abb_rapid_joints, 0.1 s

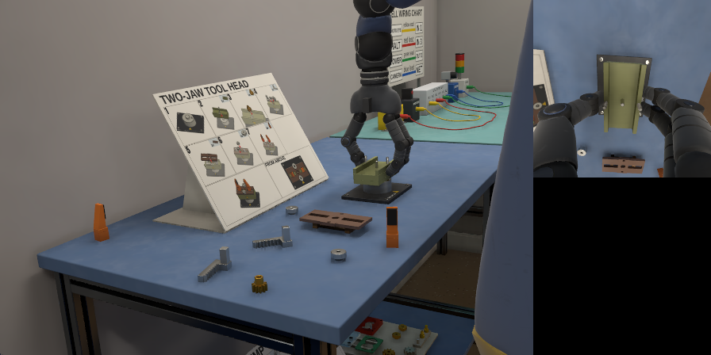R joints 118 38 -127 103 -67 17 -54, 781 -275 926, 0 0 -100, -91 -42 0, 52, tips 0 -37 176, 15 37 178, -15 37 178. Torso joints 633. Camera -172 577 1233, 83 -50 -25, -53 -85 -7
MoveAbsJ [118.0,38.0,-127.2,102.6,-67.0,16.9,-54.1], vmax, fine, tool0;
g_MoveTo 51.8;
Set_thumb [0.0,-37.0,176.0];
Set_index [15.2,37.2,177.9];
Set_middle [-15.2,37.3,177.9];
Set_torso [632.5];

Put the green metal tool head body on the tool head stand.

MoveAbsJ [117.8,38.1,-127.2,102.6,-66.9,16.8,-54.1], vmax, fine, tool0;
g_MoveTo 36.9;
Set_thumb [0.0,-12.7,168.3];
Set_index [15.2,17.4,173.0];
Set_middle [-15.2,17.4,173.0];
